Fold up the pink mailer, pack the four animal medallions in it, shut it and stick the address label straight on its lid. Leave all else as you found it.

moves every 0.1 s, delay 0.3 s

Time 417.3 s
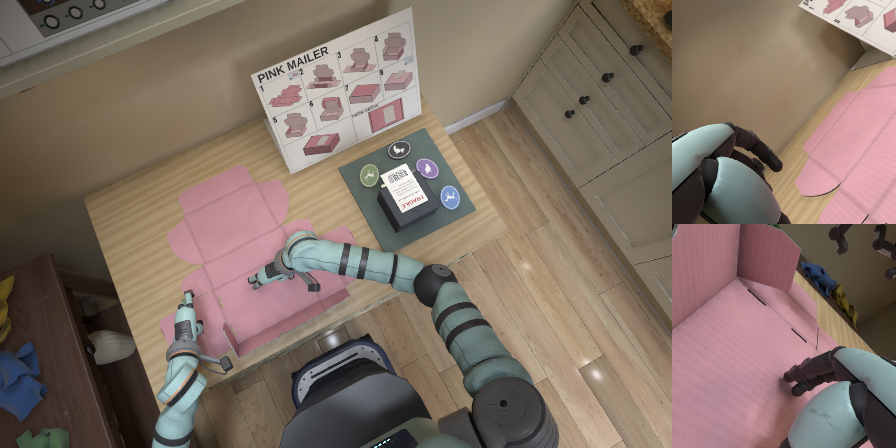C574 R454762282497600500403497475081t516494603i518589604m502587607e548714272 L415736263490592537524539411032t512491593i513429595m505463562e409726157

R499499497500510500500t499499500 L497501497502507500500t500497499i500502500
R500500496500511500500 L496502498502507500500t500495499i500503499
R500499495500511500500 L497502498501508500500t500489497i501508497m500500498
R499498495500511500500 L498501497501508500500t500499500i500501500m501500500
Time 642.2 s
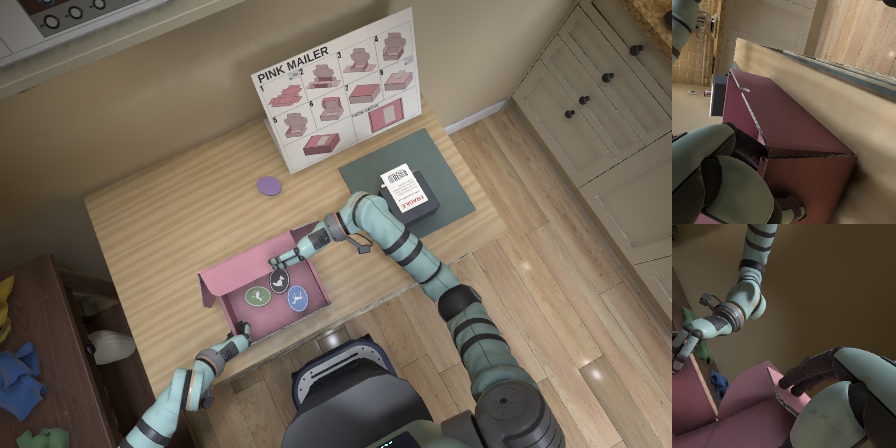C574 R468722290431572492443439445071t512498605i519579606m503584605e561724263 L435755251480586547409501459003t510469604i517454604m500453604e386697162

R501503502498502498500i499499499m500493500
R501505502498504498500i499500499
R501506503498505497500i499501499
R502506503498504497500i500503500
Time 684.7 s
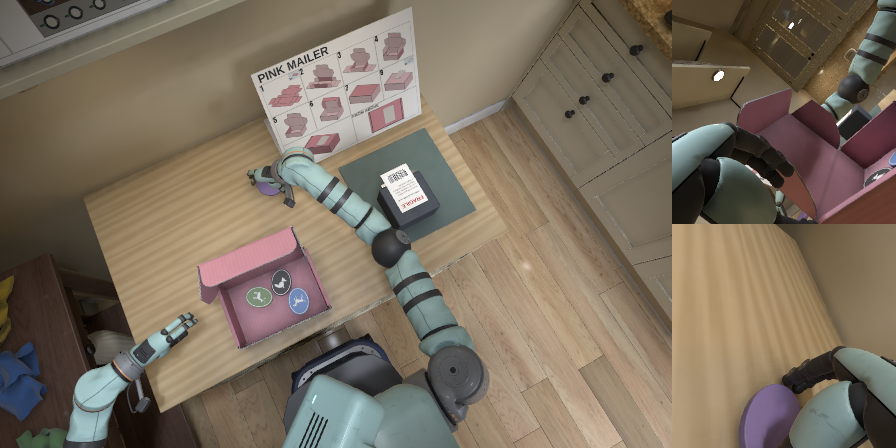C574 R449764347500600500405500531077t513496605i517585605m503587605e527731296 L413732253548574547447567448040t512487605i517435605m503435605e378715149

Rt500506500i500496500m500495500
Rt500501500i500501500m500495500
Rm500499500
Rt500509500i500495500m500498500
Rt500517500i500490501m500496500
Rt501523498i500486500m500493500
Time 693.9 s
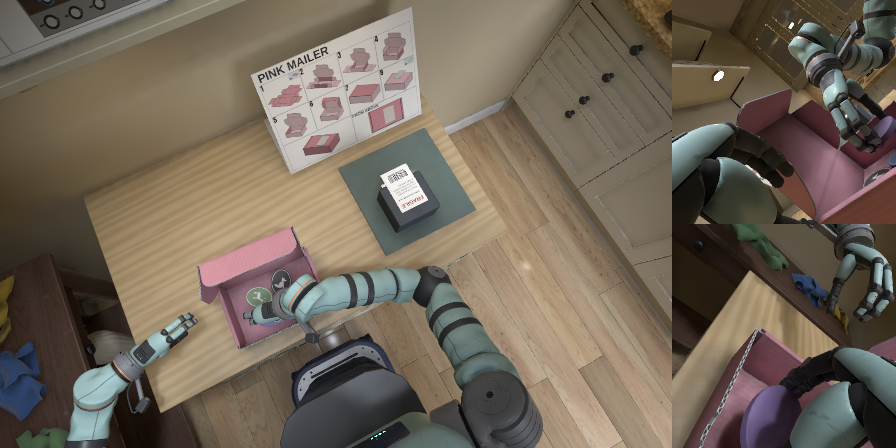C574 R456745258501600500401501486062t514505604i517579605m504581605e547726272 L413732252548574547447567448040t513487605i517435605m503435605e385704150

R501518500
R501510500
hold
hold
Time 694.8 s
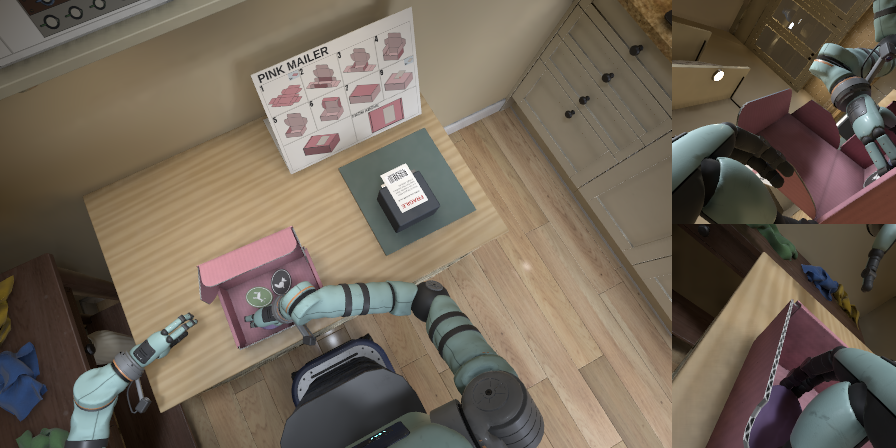C574 R454759257500600500401500486062t513505604i517579605m504581605e548732266 L413732252548574547447567448040t513487605i517435605m503435605e385704150

R501503500
R501503499
R501503499
R501503500
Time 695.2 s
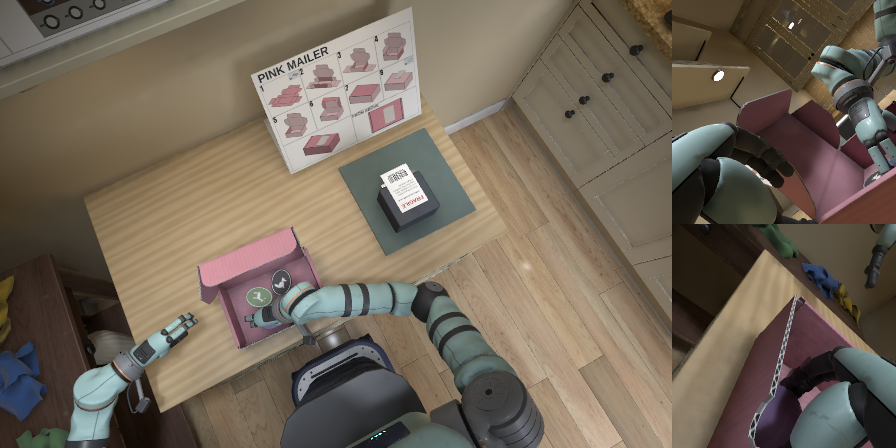C574 R454761258500600500401500486062t513505604i517579605m504581605e548733265 L413732252548574547447567448040t512487605i517435605m503435605e385704150

hold
R501499500
hold
hold
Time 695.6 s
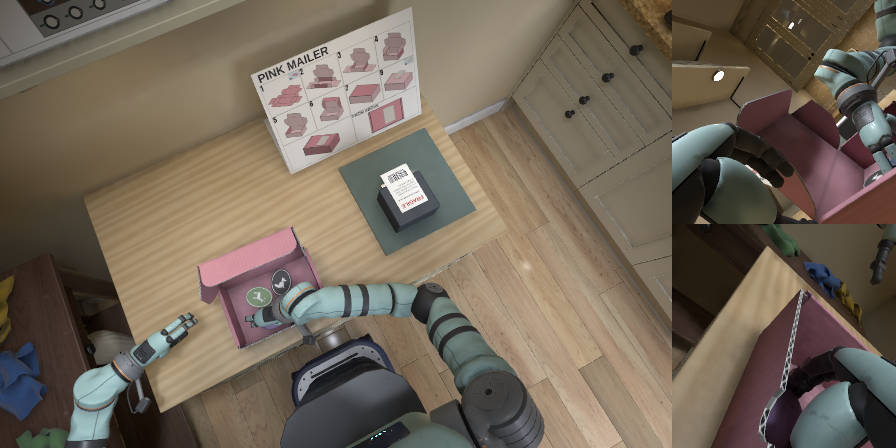C574 R454763258500600500401500486062t513505604i517579605m504581605e548733265 L413732252548574547447567448040t513487605i517435605m503435605e385704150

Rt499516499i500490501m501494500
Rt500505500i500497500m500498500
Rt500499500i500501500m500501500
Rt501499500i499501500m500501500
Rt500499500i499502500m500502500
R501499500t500498500i500502500m500502500
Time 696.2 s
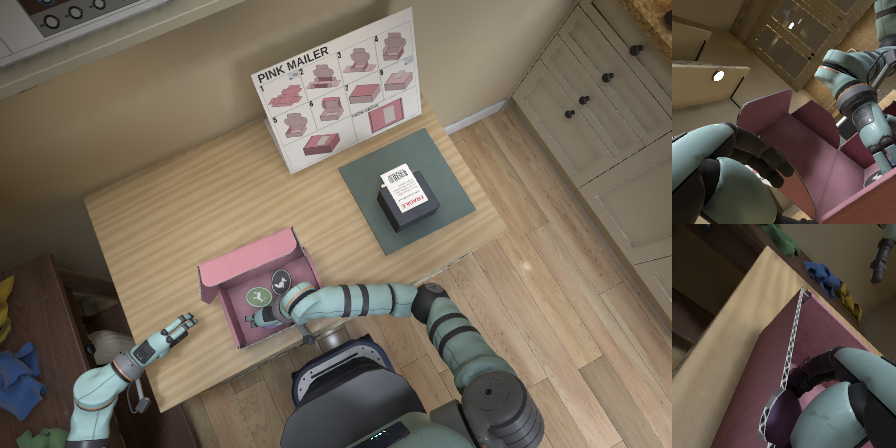C574 R454763258500600500401500486063t513504604i518579605m504581605e548733265 L413732252548574547447567448040t512487605i517435605m503435605e385704150

Rt500493500i500505500m500505500
Rt500487499i500507499m500507500
Ri500506499
Ri501503499m500503500
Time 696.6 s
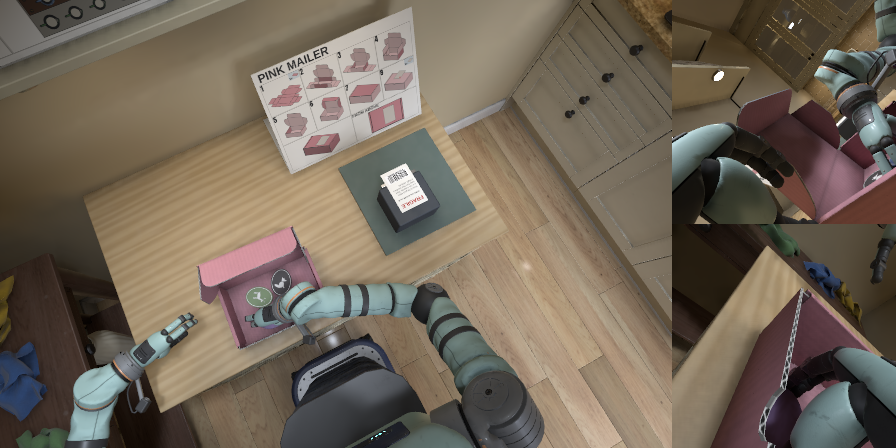C574 R454763258500600500401500486068t513502604i517582605m503583605e548733265 L413732252548574547447567448040t513487605i517435605m503435605e385704150

hold
hold
hold
R502498499t500501500
hold
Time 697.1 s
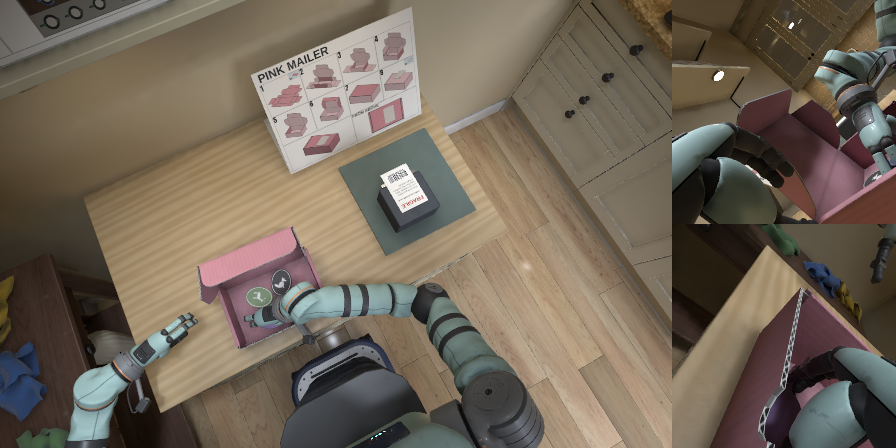C574 R454763258500600500401500486081t513489603i518589604m503590605e548733265 L413732252548574547447567448040t513487605i517435605m503435605e385704150

R501497499
R500496499
hold
R501498500
hold
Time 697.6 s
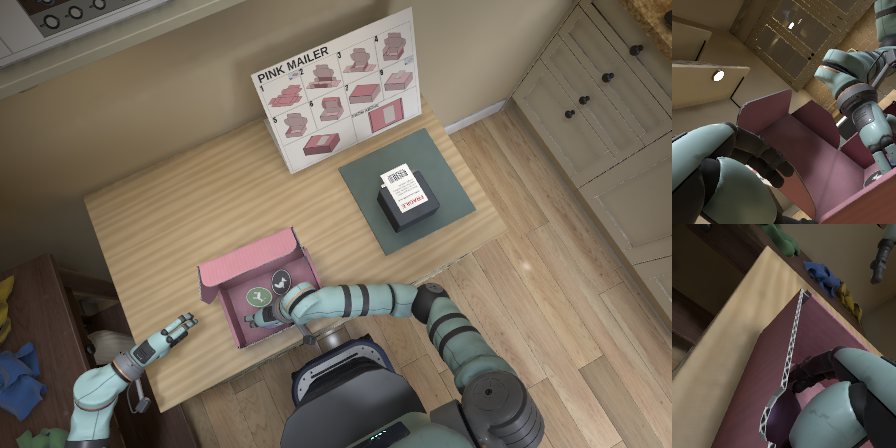C574 R454762258500600500401500486081t513490603i518589604m503590605e548733265 L413732252548574547447567448040t513487605i517435605m503435605e385704150

hold
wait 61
R502489500 Lt500503500i501497501m500497500
R502480500 Lt500509500i501491501m500491500
R501475500 Lt500514500i500486500m500486500
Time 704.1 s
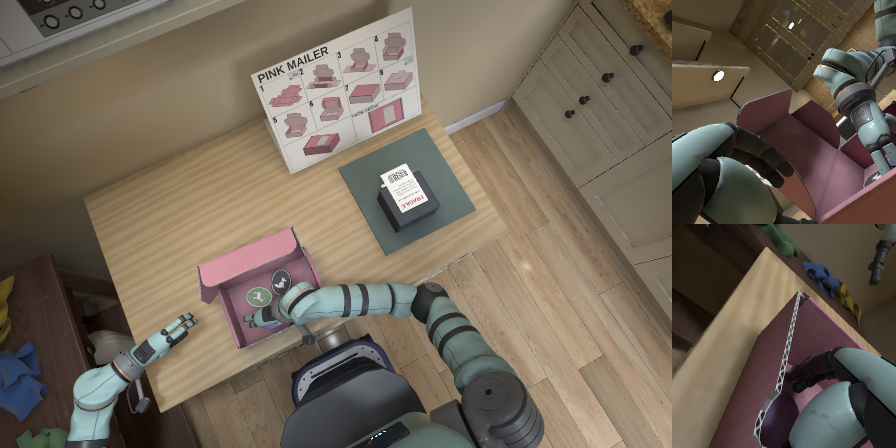C574 R454762258500600500401500486081t513490603i518589604m503590605e548733265 L413732252548574547447567448040t513487605i517435605m503435605e385704150

R501473500 Lt500514500i500487500m500486500
R502471500
R503469500499502500500e493489509
R504467499499505500500
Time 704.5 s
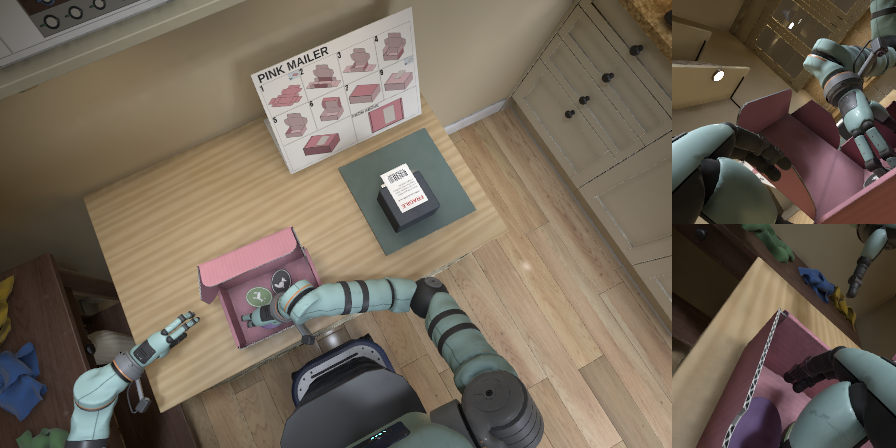C574 R454754258500600500401500486081t513490603i518589604m503590605e547730268 L413732252548574547447567448060t512497605i518424606m503424606e385704150

R505466498499509500500
R505468498498511499500
R504470498498511499500
R504472499497512499500
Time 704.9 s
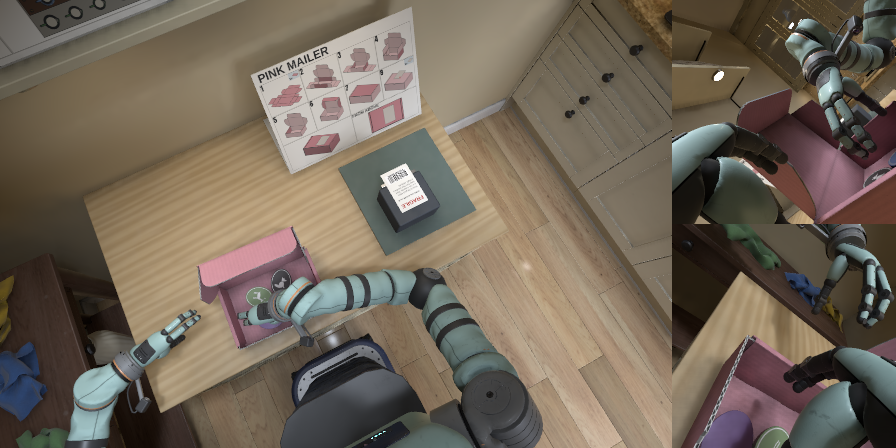C574 R455740258500600500400500491081t513490603i518589604m503590605e545725272 L413732252548574547447567448073t512504605i518418606m503418605e385704150

R504474501497513499500e492485508
R504475501497514499500 L502498500499499499500
R504476500496514499500 L503499500499497497500
R503475501496514498500 L503500500499496496500
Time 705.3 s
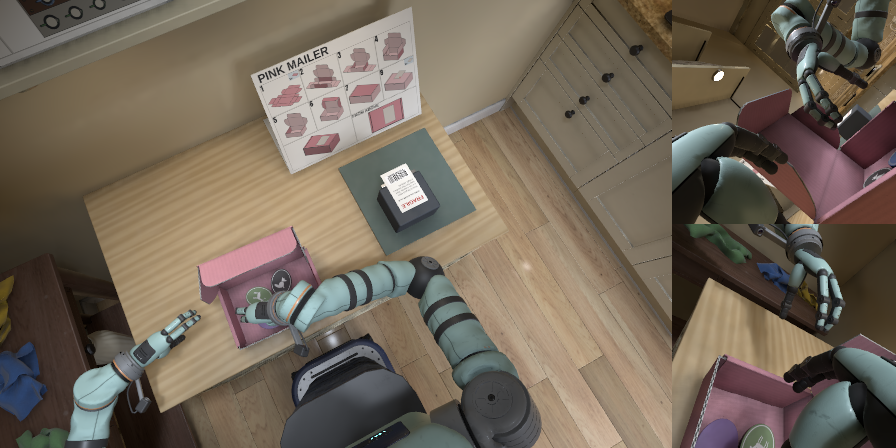C574 R456728257501600496400501510081t513490603i518589604m503590605e542718277 L413732252548574547447567448073t512504605i518418606m503418605e385704150

R503473501496514498500 L503500500498496495500
R503472501496515499500 L504499500498495494500
R503472500496515499500e492471510 L505499499498495494500
R504472501496515498500e493469510 L505500500498494494500
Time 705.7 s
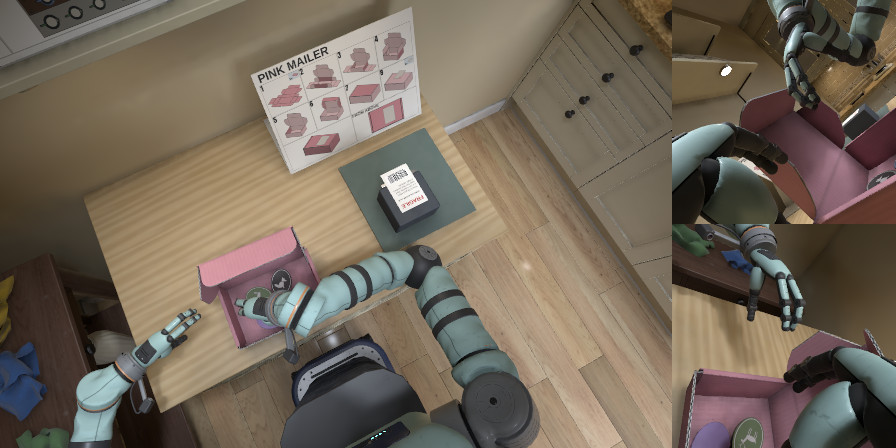C574 R457717258501599490405505531081t513490603i518589604m503590605e539710282 L414732253549573548453569445073t512504605i518418606m503418605e386705150

R505472503496515498500e496466510 L504500500498494494500
R504475506494515498500 L504500500498494493500
R502478509493514497500 L505500500497494493500
R499482512492513497500 L505500501497494493500
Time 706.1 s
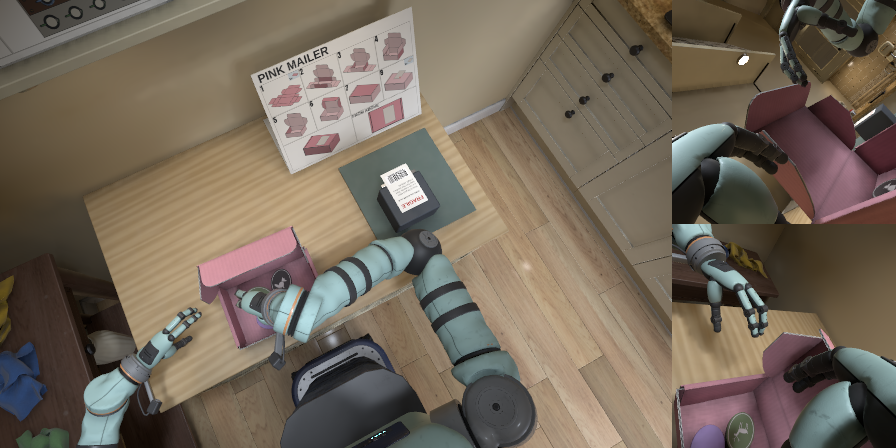C574 R458706258501599484415509551081t513490603i518589604m503590605e536696287 L415732253552570549464570439073t512504605i518418606m503418605e387707147

R498484514492513497500 L505501502497493492500
R499485514491513496500 L505501501497493492500
R499485514491513496500 L505500501497493493500
R500484515492512497500e499485500 L505500500497493492500
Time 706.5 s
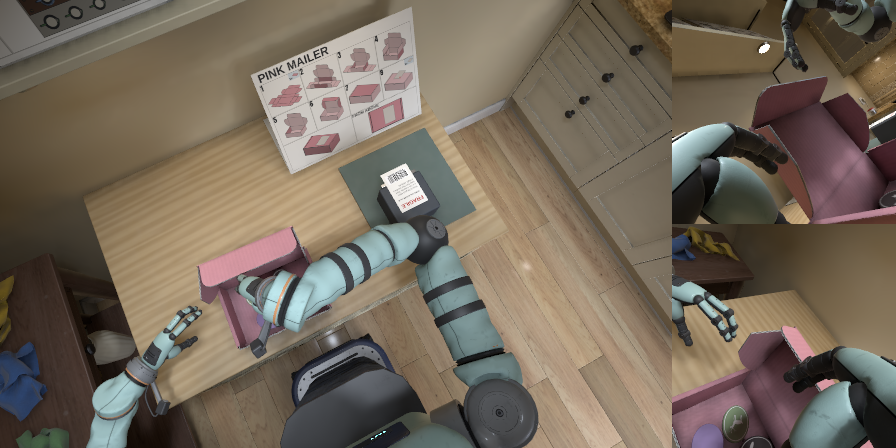C574 R458697262500596473428519567081t513490603i518589604m503590605e536683290 L416733253555566551478571433073t512504605i518418606m503418605e388709145

R500485516492512497500 L505500500498493492500
R498489519491511496500 L506500500498493492500
R496494522491510496500 L506500500497493492500
R494499525490508496500 L505500501497493492500
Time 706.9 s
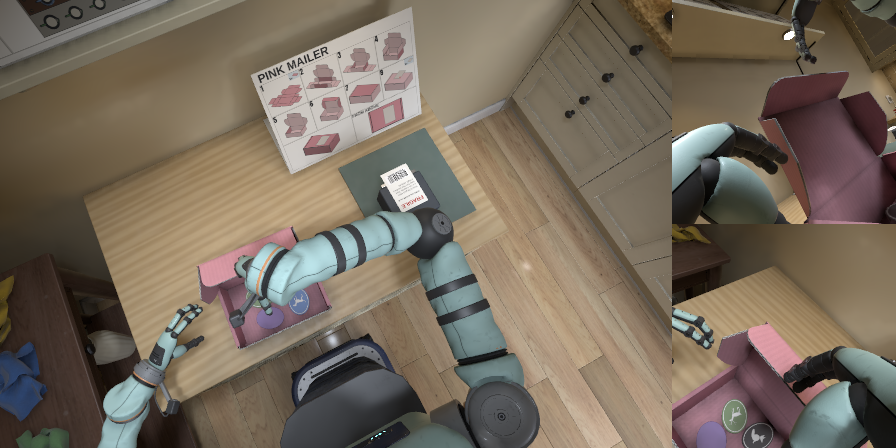C574 R457691269499592460443533576081t513490603i518589604m503590605e536674290 L418734254557561555494569428073t512504605i518418606m503418605e390711143

R493503528490507496500e491503497 L505501502497493493500
R493504528490507497500e489504496 L505501502497493493500
R493505526490507497500e488502496 L505500501497494493500
R495506522491506497500e487501495 L505499501498494493500
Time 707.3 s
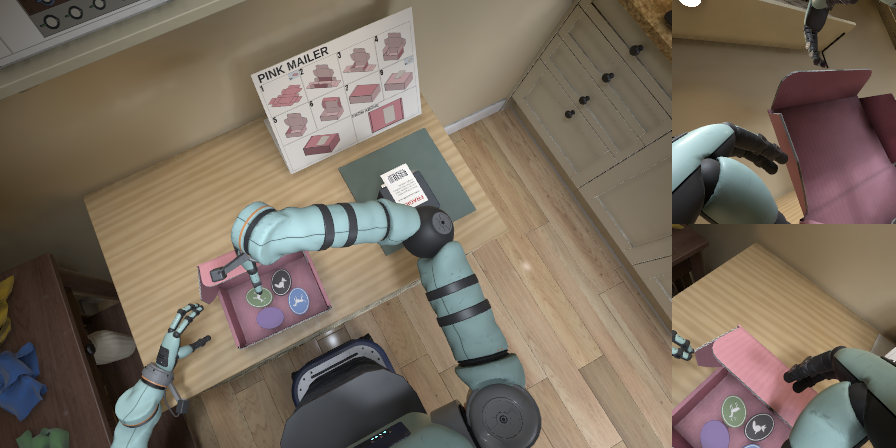C574 R454689279499584446457548576081t513490603i518589604m503590605e535670290 L420734255558557558511566425073t512504605i518418606m503418605e393713141

R495509517491504496500 L504500501498494493500
R497513512491502496500 L505498500498494494500
R498520506492501496500 L505500500498495494500
R499521504493501497500 L504499501498495495500
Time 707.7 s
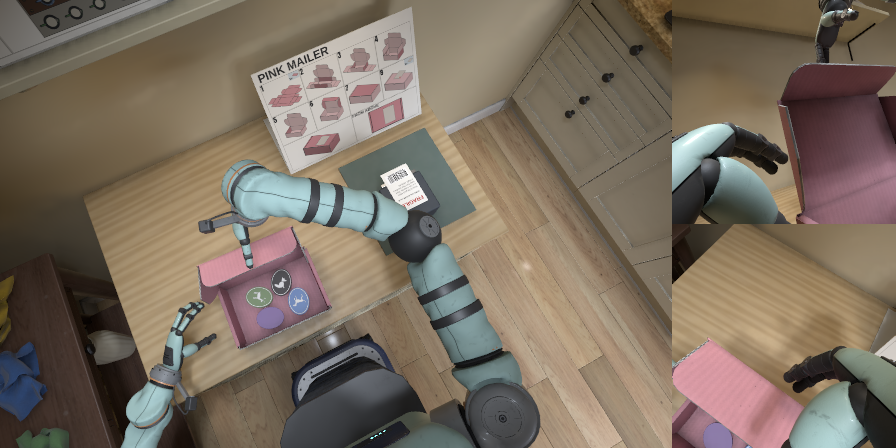C574 R451692290498575434467562571081t513490603i518589604m503590605e530671288 L421735256559553561525560424073t512504605i518418606m503418605e394716140

R500521503494500498500 L504499501498496495500
R501520501496500499500 L504499500498496496500
R502518499 L503499500499497496500
R502510498 L503499500500498498500
